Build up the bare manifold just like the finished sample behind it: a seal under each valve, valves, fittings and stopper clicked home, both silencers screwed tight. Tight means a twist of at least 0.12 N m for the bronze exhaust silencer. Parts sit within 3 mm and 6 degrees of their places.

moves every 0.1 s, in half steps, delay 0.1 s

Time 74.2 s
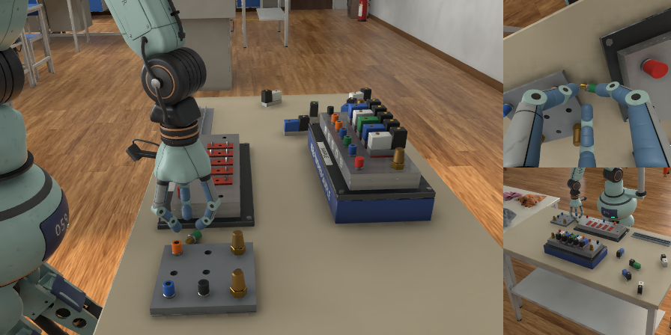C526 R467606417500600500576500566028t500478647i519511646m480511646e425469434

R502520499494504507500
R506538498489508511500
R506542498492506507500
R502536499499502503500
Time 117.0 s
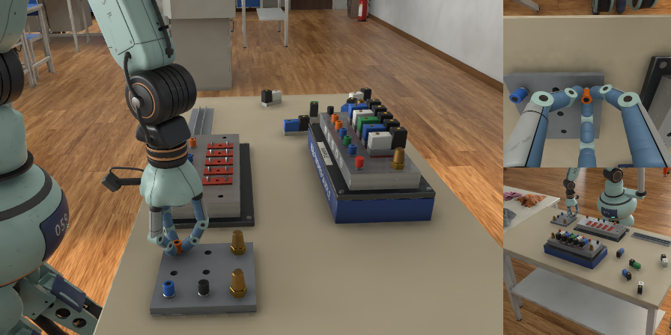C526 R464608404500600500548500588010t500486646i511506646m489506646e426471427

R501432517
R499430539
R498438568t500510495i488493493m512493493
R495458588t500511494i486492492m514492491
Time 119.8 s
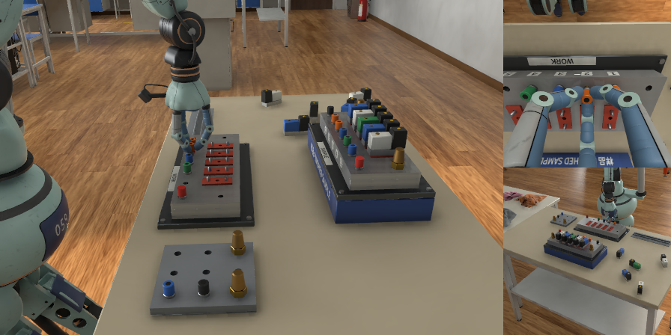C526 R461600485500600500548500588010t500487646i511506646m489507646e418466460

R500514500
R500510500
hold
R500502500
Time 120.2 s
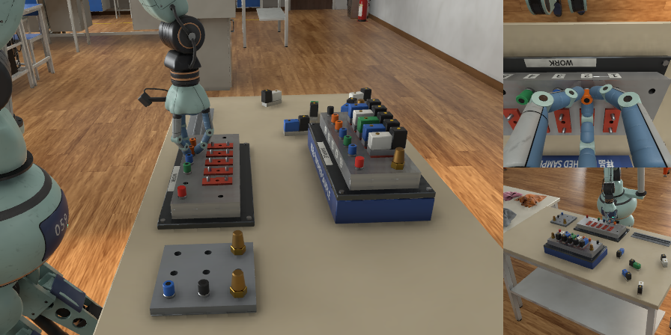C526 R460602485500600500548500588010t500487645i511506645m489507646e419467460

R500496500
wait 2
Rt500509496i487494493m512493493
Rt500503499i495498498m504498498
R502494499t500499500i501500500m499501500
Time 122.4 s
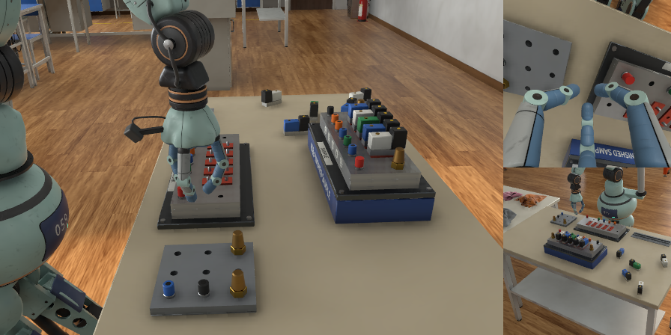C526 R471593420499600501517499599025t500480646i518510646m482511646e417465438

R516500396497484499500
R516502396497484499500
R516506396498484501500
R516512403500484500500
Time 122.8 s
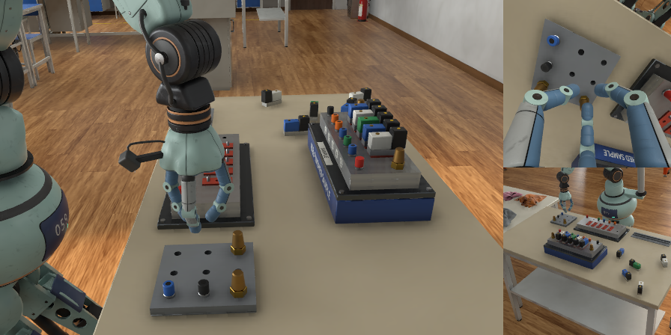C526 R474593397500600501505499600025t500480646i518510646m482511646e422468429

R515518410499488498500
R509530438497494499500
R505536465
R504524488
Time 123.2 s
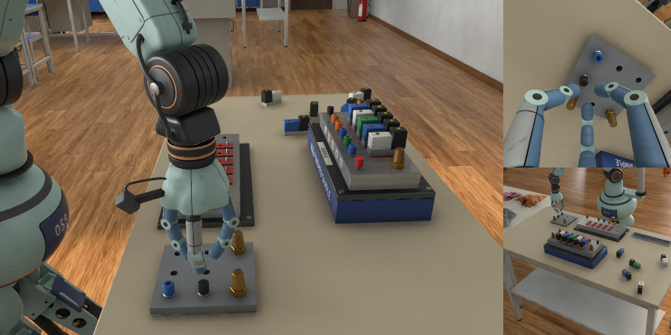C526 R477599380500600501498499600025t500479646i518510646m482511646e427475419

hold
hold
hold
R500518500500498500500
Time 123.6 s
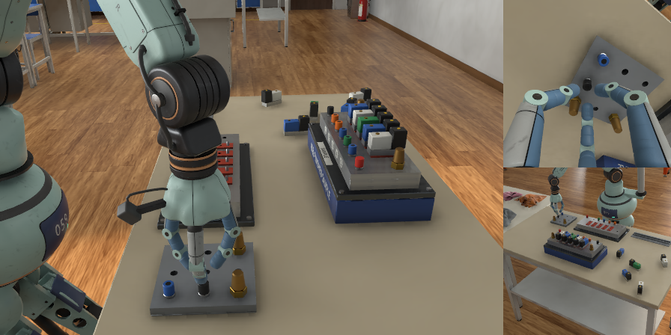C526 R477600379500600500498500600025t500479646i518510646m482511646e429476417

R501536502
R501540502
R500534500
R500520500
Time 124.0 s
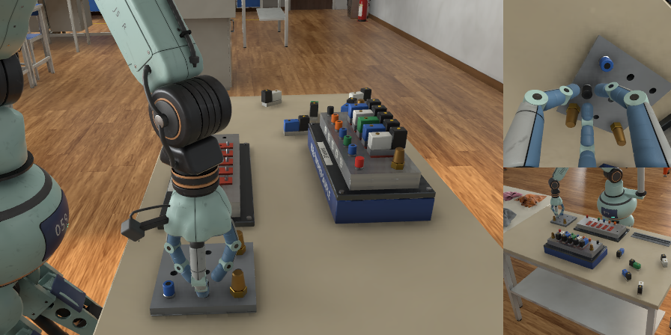C526 R477607380500600500497500600025t500479646i518510646m482511646e432479416

hold
hold
hold
Rt500504500i496498500m504498500
hold
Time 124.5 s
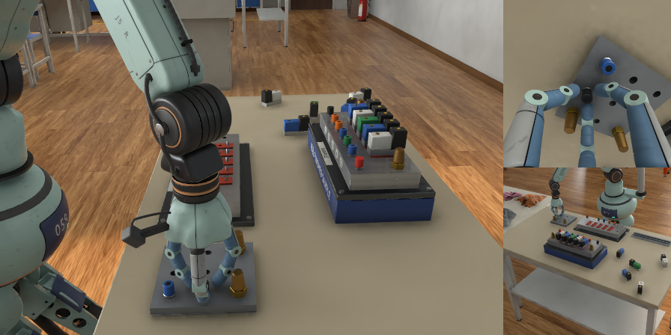C526 R477609380500600500497500600025t500480646i518510646m482511646e433480415

Rt500504500i496498500m504497500
Rt500504500i496498500m504497500
Rt500504500i496498500m504497500
Rt500504500i496497500m504498500
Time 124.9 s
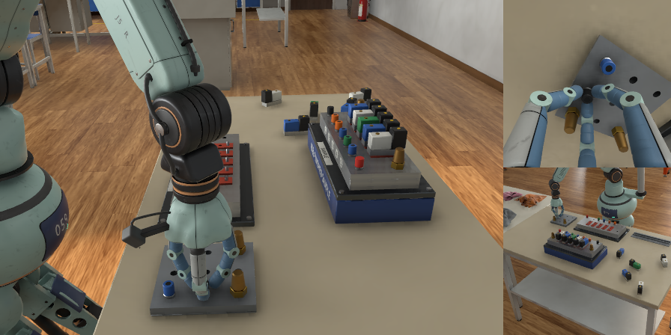C526 R477609380500600500497500600014t500485646i513508647m487508647e433480415

R500490500t500501500i499499500m501500500
R500472500t500505497i493496496m507496496
R499452507500502500500t500510494i486492491m513492491
R498434520t500514493i482489488m517490489
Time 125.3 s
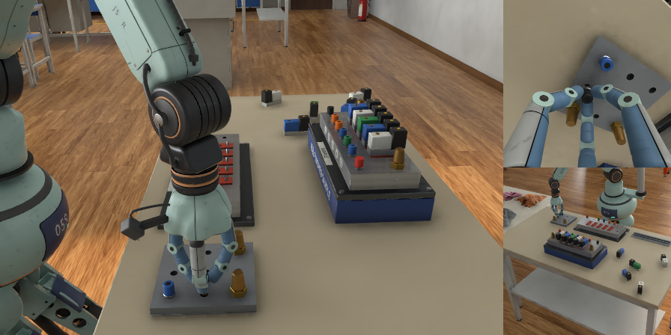C526 R477605380500600500497500600012t500486646i512507647m488507646e432479416

R495432545500506500500i483490489
R490444575500510500500
R487466594501512502500
R488484602501512502500
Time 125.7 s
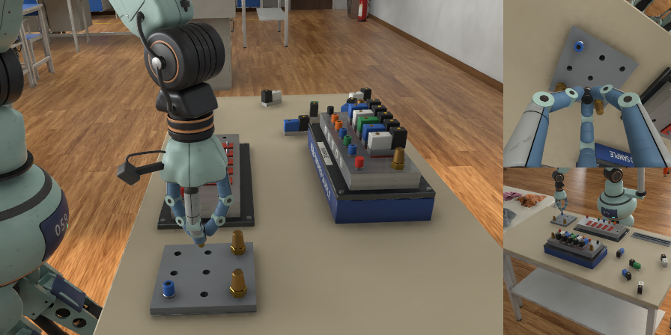C526 R476592392500600499503501600010t500487646i511507646m489506646e423470425

R487494605501512502500
R485498606502512499500
R485500606502512499500
R486500607503512501500
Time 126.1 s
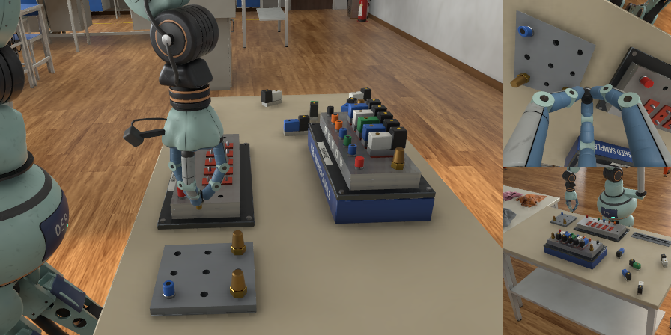C526 R473590415500600499512501599010t500487646i511507646m489506646e417465436

R488500607503512501500
R488502607502514499500
R486502607502514499500
R488500607503512501500
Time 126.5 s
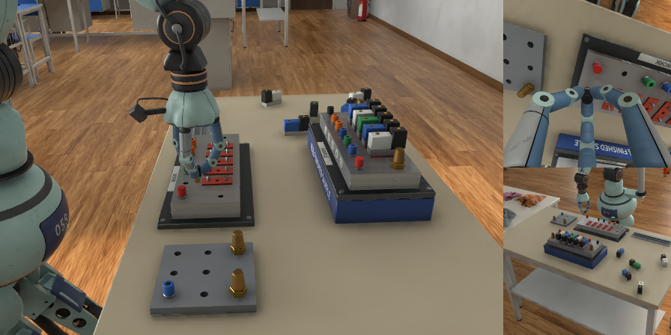C526 R469590439500600499522501598010t500487646i511507646m489506646e413462443

R486500607503512501500
R488500607503512501500
R488502607502512499500
R488502607502512499500
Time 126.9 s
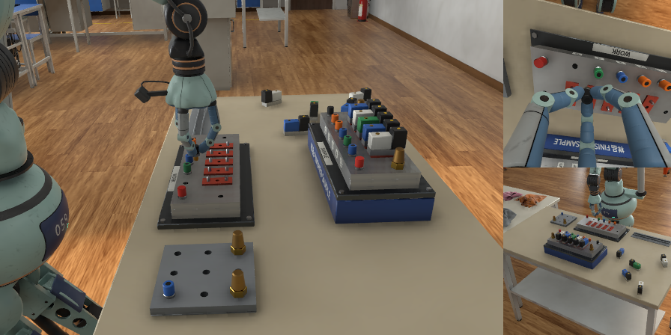C526 R466590462500600499531501595010t500487646i511507646m489506646e411462449

R486500609503512501500
R486500609503512501500
R488502609503514501500
R488506609503514501500
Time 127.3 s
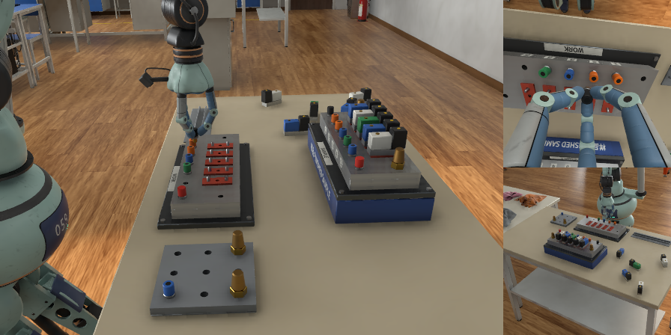C526 R463590486500600499540501592010t500487646i511507646m489506646e412463456

R489512604502512499500
R489518593502508499500
R492526570503504501500
R496536538503502501500
